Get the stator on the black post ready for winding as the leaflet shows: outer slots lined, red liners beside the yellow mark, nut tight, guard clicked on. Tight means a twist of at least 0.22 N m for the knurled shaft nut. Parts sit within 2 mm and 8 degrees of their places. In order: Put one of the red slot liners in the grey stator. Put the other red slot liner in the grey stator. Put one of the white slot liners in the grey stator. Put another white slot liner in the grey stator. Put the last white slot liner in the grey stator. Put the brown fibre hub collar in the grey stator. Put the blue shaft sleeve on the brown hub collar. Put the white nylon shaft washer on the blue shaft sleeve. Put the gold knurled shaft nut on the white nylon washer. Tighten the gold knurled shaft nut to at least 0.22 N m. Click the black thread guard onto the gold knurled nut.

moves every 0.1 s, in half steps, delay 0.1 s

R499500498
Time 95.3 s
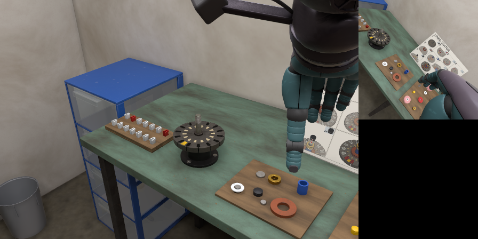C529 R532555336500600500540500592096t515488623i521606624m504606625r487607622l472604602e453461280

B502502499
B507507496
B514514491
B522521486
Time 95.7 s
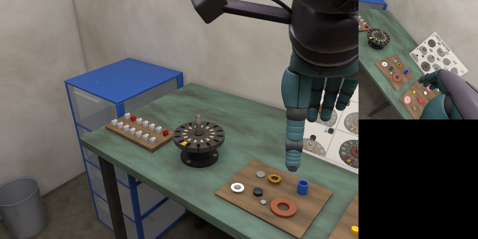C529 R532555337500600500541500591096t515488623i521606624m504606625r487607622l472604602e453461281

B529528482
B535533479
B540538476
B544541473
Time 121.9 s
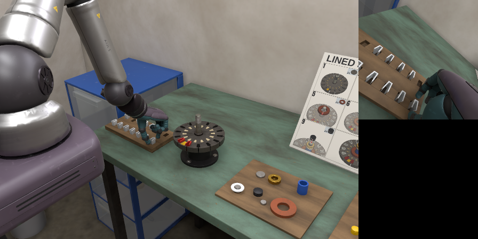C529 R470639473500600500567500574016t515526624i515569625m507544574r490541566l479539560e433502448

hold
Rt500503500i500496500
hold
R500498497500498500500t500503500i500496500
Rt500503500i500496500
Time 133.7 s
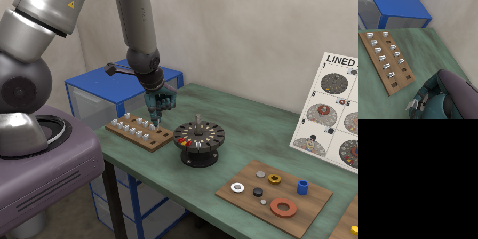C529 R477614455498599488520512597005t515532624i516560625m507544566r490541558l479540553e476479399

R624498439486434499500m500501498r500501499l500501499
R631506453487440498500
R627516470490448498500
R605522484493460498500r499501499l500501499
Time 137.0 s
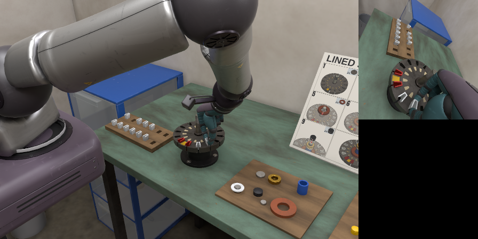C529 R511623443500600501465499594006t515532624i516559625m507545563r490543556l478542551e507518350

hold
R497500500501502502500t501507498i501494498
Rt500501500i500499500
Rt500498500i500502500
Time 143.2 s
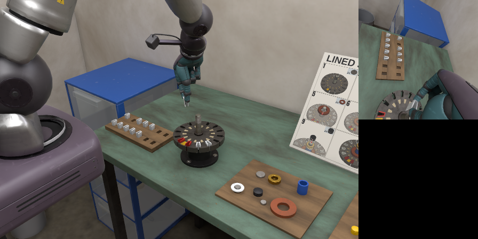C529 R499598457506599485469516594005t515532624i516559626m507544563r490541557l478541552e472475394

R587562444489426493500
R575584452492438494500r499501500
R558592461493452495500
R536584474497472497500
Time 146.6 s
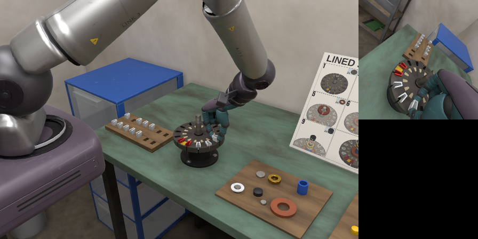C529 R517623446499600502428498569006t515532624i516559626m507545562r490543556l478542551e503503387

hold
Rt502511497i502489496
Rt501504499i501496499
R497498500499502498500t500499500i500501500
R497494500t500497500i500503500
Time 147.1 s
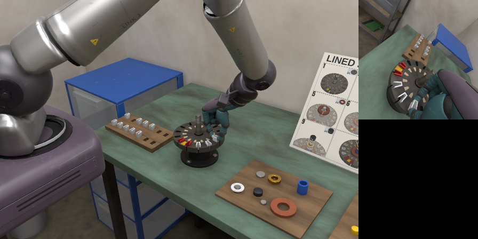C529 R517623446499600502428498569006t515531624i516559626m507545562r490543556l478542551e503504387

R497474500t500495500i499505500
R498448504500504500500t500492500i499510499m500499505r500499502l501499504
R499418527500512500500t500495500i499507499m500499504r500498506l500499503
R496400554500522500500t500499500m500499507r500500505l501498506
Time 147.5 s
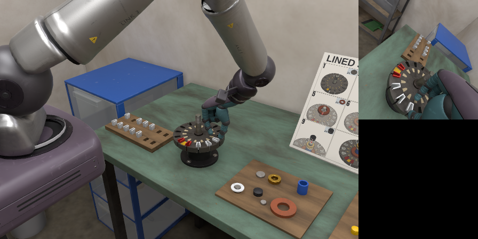C529 R517621446499600501428499570012t515527624i515563626m507545562r490543556l478542551e501501387

R490400587500540500500m500500503r500499503l500499503
R484410611500554500500m500498505r500500502l500500503
R474428623500566500500i500499500m500499504r500500502l500500502
R462446625500572500500r500500502
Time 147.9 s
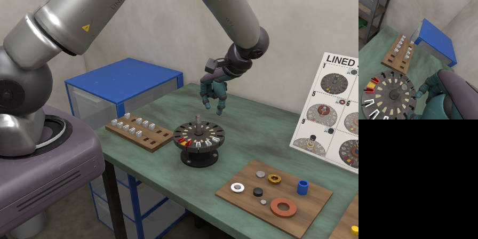C529 R516605458500600501442499582017t515525624i515569625m507544569r490541562l478540556e494492389

R450464617500576500500m500500502r500500502
R441480609500578500500m500501502r500500502l501500501
R429496595500580500500r500500502
R417510582502580499500l501500501
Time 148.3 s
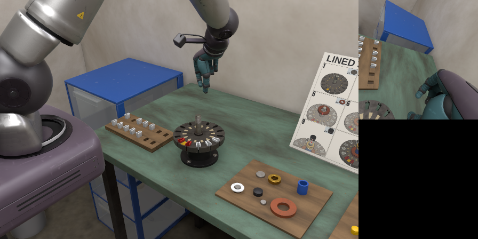C529 R509598478500600500480500598016t515525624i515569625m507543573r490541564l478540558e484485398

R404526569500578497500r500499501
R393540557500578497500
R385554544499576498500
R379570530499572498500e423520598
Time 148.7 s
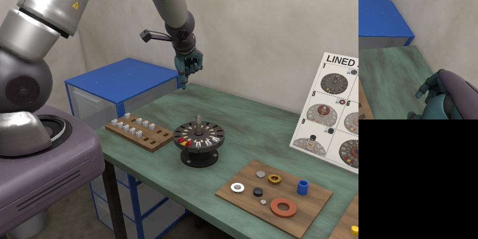C529 R495601491500600500523500597016t515525624i515568625m507543574r490540566l479540559e472481410

R381588515499564498500e453542593
R392606503499554498500e482564592
R414616495499540498500
R437614494500526500500
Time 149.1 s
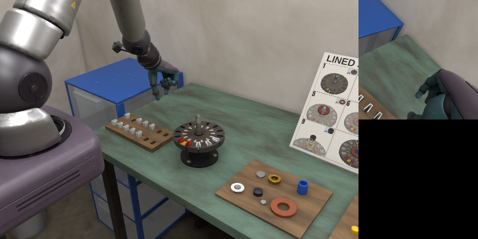C529 R478611495499600500554500584016t515525624i515568625m507543574r490540566l479540559e463486425

R461596494500516500500
R479572497
R492544497
R497524497
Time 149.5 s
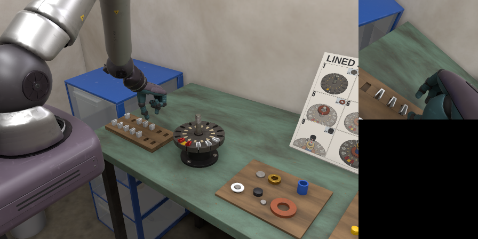C529 R468629495500600500566501575016t515525624i515568625m507543574r490540566l479540559e464499437

hold
hold
hold
hold
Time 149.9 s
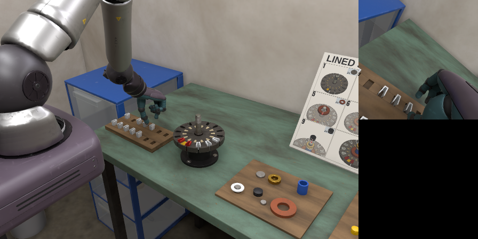C529 R468633495500600500567500574016t515525624i515568625m507543574r490540566l479540559e465501438

hold
hold
R502498496
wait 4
R497512497
R497524497
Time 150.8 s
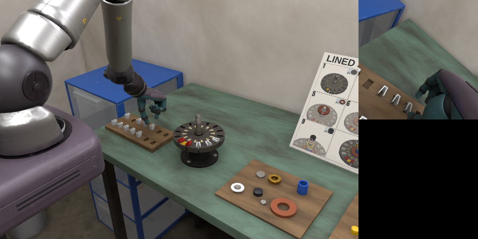C529 R468633495500600500567500574016t515525624i515568625m507543574r490540566l479540559e465501438

R497532497
R499530498
R500522497
R499514496
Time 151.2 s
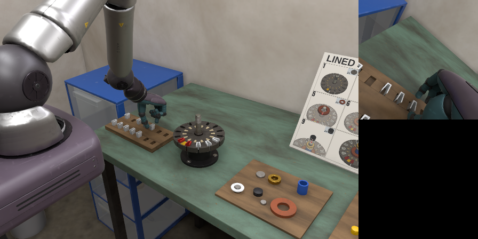C529 R467638495500600500567501574016t515525624i515568625m507543574r490540566l479540559e466505440

hold
hold
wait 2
R500498497500498500500t500505500i500496500
hold
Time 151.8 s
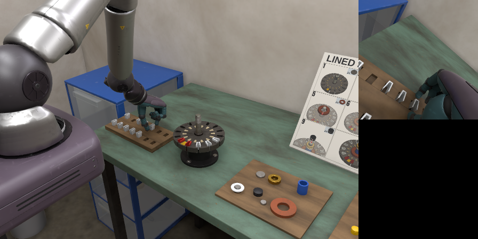C529 R467640495500600500567500574016t515525624i515568625m507543574r490540566l479540559e467507441

Ri500496500
R500498497502498499500t500504500i501496500
Rt500504500i501496500
R500494497500498500500i500496500
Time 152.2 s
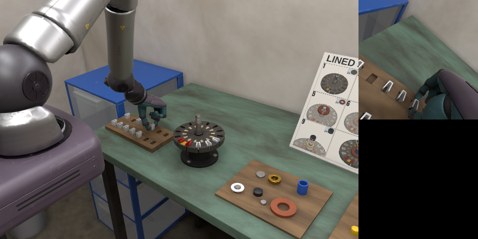C529 R467640495500600500566500575009t515530624i515564625m507544574r490540566l479540559e467507441

R502476496t500504500i500496500
R503452495500498500500t500504499i500496499
R510416494500494500500t500509497i501491497m500500497r500500497l500500498
R523390493498486501500t501514495i502487495e484408435
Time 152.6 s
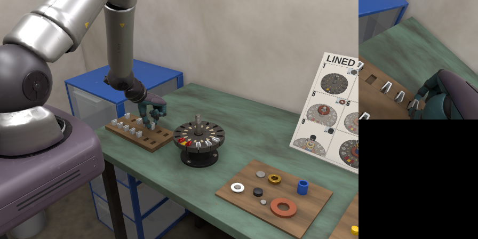C529 R468637495500600500566500575006t515532625i515562626m507544574r490540566l479540559e466504440

R548378485497468503500m500500497r500500497l501500497e495400412
R569384475495448504500t501514496i502487496m500500497r500500497
R579402464493434504500m500500497l501501498
R583420458491426505500m500500497r500500497l500500498
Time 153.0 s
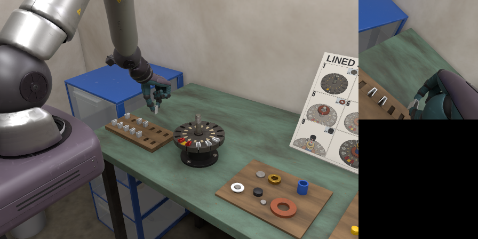C529 R473619493499600498554502584004t515533624i516561625m507544571r490540563l479540556e465489427

R582440454490422503500m500500497r500500497l500500498
R579454454491422502500
R576466451490422501500m500500497r500501497l500501498
R575474449490422501500
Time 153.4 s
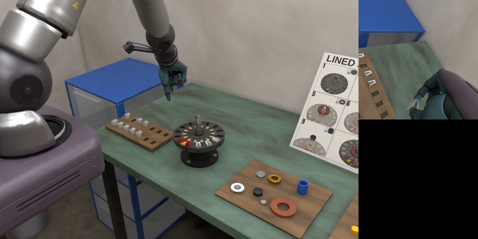C529 R486608487499600493515507599004t515534624i515561625m507544567r490540559l479540554e472483413

R572480446490422498500t502513496m500500497l500501498e550518463
R568486441490422498500e548524470
R567492437492420497500m499501498r500501499l500501499e546526477
R565498434492422497500
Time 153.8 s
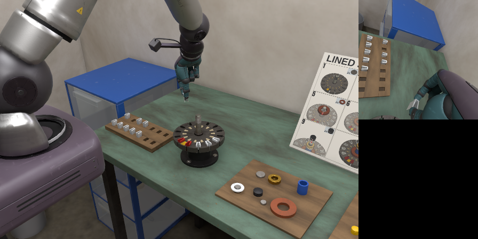C529 R498604479505599488472513595004t515533624i515561625m507544564r490541557l478541552e480485405

R564506430492422497500
R561512427490422495500r500501499
R560522425492422494500
R556530423493422492500
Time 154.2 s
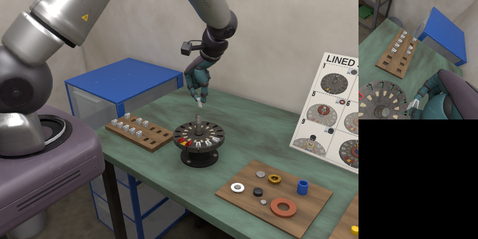C529 R508605469512599488438517577005t515533624i515561625m506545563r490542557l478542551e487490402

R550544426496428493500
R542556432496438493500
R528558450498456494500
R517552467497474497500
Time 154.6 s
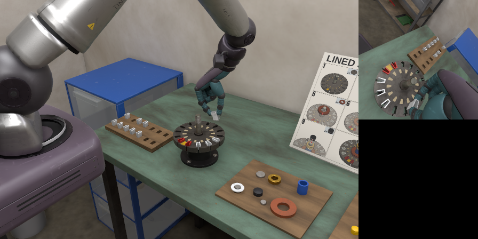C529 R518611456521597492411522541005t515533624i515561625m506545563r490542556l478542551e494496400

R507536484
R503520492
hold
hold
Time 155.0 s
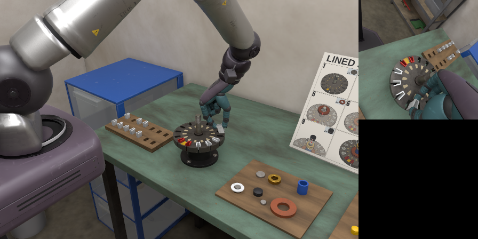C529 R520618452523597494408524530005t515533624i515561625m506545563r490542556l478542551e497500400

R499500498
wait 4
R497498500
hold
hold
R497502497
R499504496
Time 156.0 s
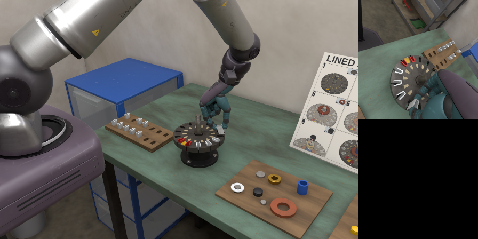C529 R520619452523597493408524530005t515533624i515561625m506545563r490542556l478542551e497501401

R498508494
R495508497
R490508501
R489504502
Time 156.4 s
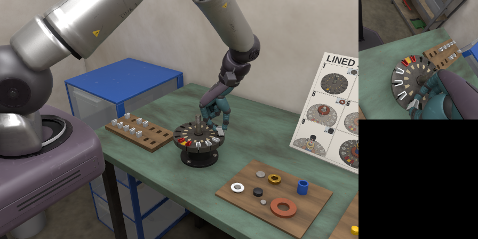C529 R520620452523597493408524530005t515533624i515561625m506545563r490542556l478542551e497501401

R489502502501498504500
R494500500503498510500
R502502496506500519500
R506504495509500526500
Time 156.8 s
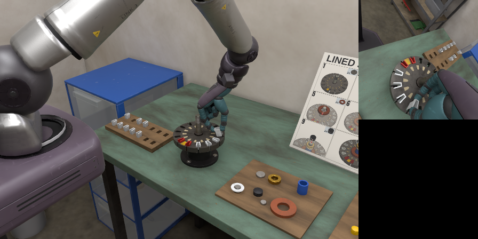C529 R519621452522597494407523530005t515533624i515561625m506545563r490542556l478542551e498502401

R510506494510500531500
R512510492510500531500
R510510494508500525500
R506510495504500517500
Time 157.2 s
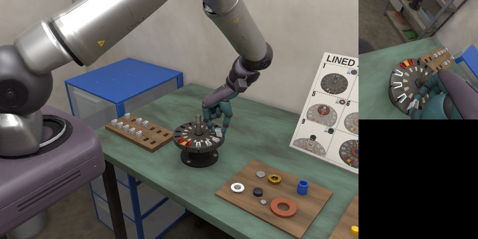C529 R520622452507600499405507530005t515533624i515561625m506545563r490542556l478542551e503509397

R503506497
R502504499501500504500
hold
R499500498
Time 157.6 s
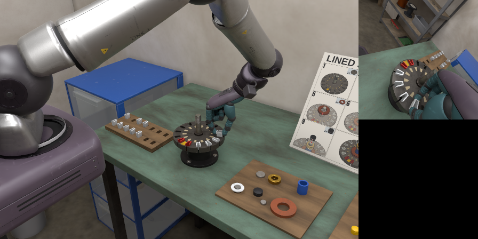C529 R520623452499600501405499530005t515533624i515561625m506545563r490542556l478542551e506514396

hold
hold
Rt500507498i501493498
Rt501500500i500499500
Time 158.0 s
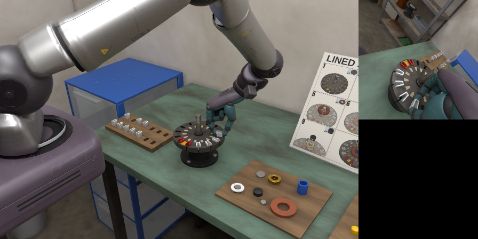C529 R520623452498600501405498531005t515533624i515561625m506545563r490542556l478542551e506514396

R499498498500502500500t500498500i500502500
R498496501t500496500i500504500
R495480510500506500500t500493500i500507500m500500502r500499502l500499501
R492462525500512500500m500497504r500497503l500500503
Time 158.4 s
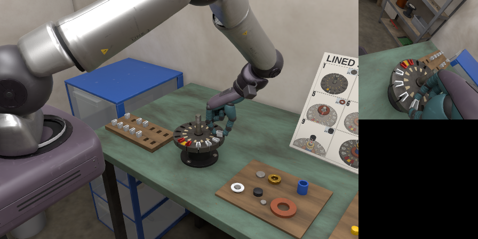C529 R521623452498600501405498531010t515530624i515564625m506545563r490542556l478542551e506514396

R482454562500530500500t500496500i499503500m500500505r500499506l500499504
R474456599500550500500m500498506r500499504
R462468622500566500500m500500507r500500503l501498505
R455478626500576500500m500500506r500500502l501498503e467466539
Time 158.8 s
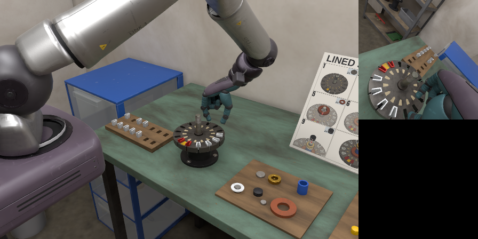C529 R518617462499600501412498548016t515525624i515569626m506543569r490540562l478541555e504510397

R446488615500580500500r500500502l501499503
R441494603499580498500r500500502
R435498584499582498500r500500502l500500501
R432500571502582499500m500500501r500500502l500500501
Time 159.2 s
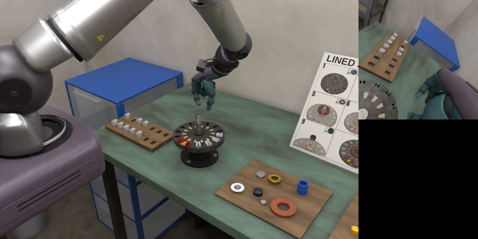C529 R510615481499600500440499580016t515525624i515569626m506543573r490540564l479539559e498505404

R425504557502582499500
R417508545502582499500
R408512531499582498500
R401514519499582498500
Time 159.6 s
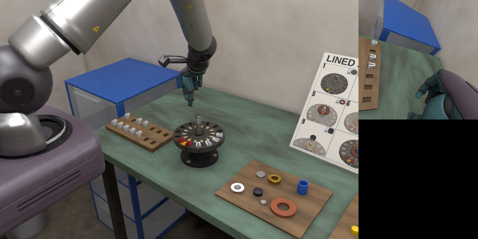C529 R498616491499600501482499598016t515525624i515569626m506543574r490540566l479539560e492498408

R392518503499580498500
R386522490499580498500e491512529
R377532474499580498500e498530541
R374542461499578498500
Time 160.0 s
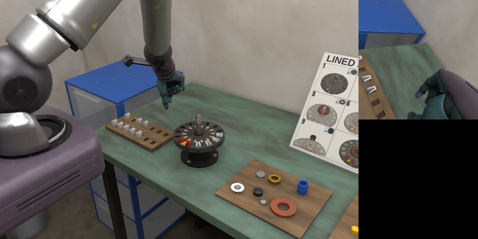C529 R480619493499600500527500596016t515525624i515569626m506543574r490540566l479539560e487496413

R377552452499570498500
R392560453500558497500
R421558463502540499500
R454550474502524499500
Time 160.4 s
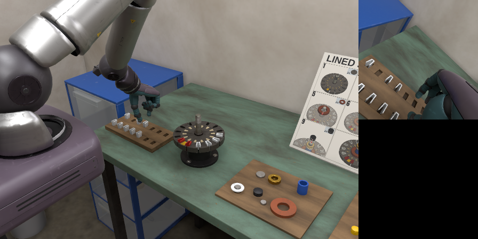C529 R461627486500600500561500580016t515525624i515569626m506543574r490540566l479539560e486504423

R477534485
R491520492
R496508495
hold
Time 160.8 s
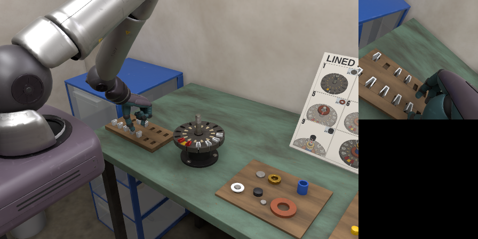C529 R457633484500600500566500575016t515525624i515569626m506543574r490540566l479539560e485511430

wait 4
R502498496
hold
hold
R505512496
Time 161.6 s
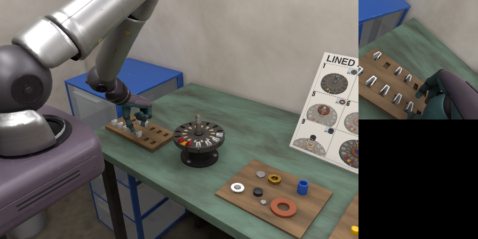C529 R457633484500600500566500575016t515525624i515569626m506543574r490540566l479539560e485512430

R507524496
R506532498e511534509
R502528499500500500500e508530509
R502520499e508524506
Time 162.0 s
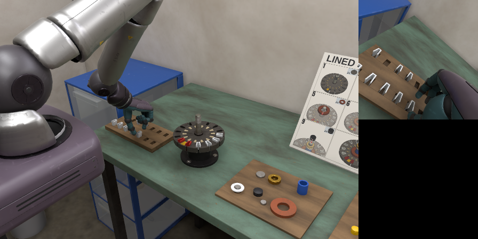C529 R458637484500600500566500575016t515525624i515569626m506543574r490540566l479539560e485514431

R502512499
hold
hold
R500500497
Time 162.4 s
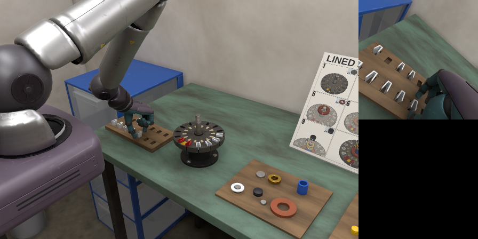C529 R458639484500600500566500575016t515525624i515569626m506543574r490540566l479539560e486517432

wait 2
Rt500505500i501494500
hold
R500498497500498500500i500494500
Rt500504500i500494500
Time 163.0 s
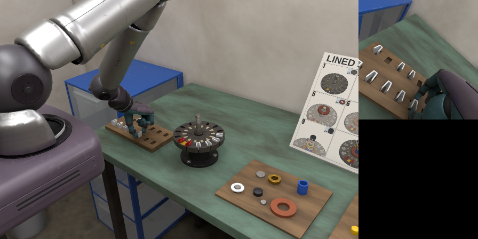C529 R458640484500600500566500575010t515529624i516564626m506543574r490540566l479539560e486518432

Rt500504500i500494500
R500496497500498500500i501494500
R502478496t500503499i501495498
R505454496500498500500t501509497i502491496m500500497r500501498l500500498
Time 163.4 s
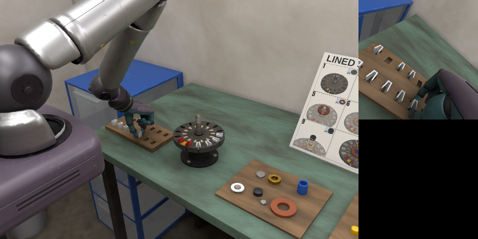C529 R458639484500600500565500576007t515531625i515560627m506543574r490540566l479539560e486517432

R513422497500492500500t501515495i502486494r500500497l501500497
R526400499498480501500m500500497
R544396496497462503500m500500497r500500497l501501497e499390406
R561404495495444504500t502514496m500500497r500500497e498394391
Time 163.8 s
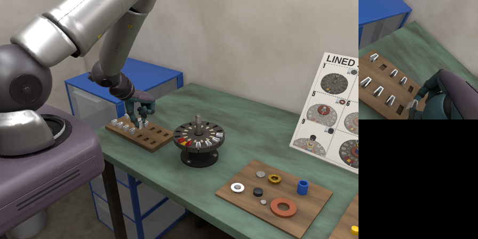C529 R460630484500600500562500578005t515531624i516559625m506543572r490540563l479539557e485507426

R574420492493432504500m500500497l500500498e494408397
R579436490493424504500m500500497r500500497l500500498e475420421
R576450487494422502500
R572460486494422502500m500500497r499501497l500501498
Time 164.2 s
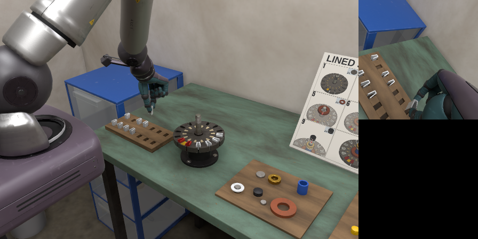C529 R472615482499600495528505596005t515531624i516559625m506544568r491540559l479540554e484491411

R567466482493424501500
R565470481493424501500i502487496m500500497l500501498
R563476478492424499500
R564480477493424498500m500501498r500501499
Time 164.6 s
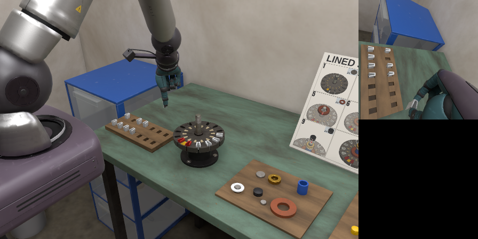C529 R483610480502600492485509599005t515532624i516559625m507544565r490541557l478541552e476484409

R563486472493422498500
R565490471493424498500
R564494467492424497500r500502499l500501499
R564498464493424495500
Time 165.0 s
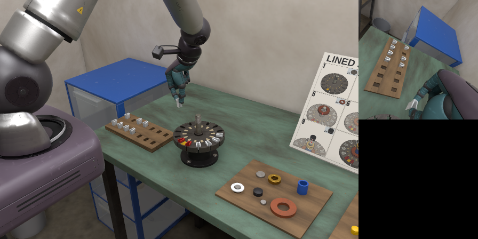C529 R493608477508599490445513583006t515532624i516559625m507545563r490542556l478541551e479486410

R562500462495424494500
R563502459495424494500
R561506458495424494500
R560510456496424493500
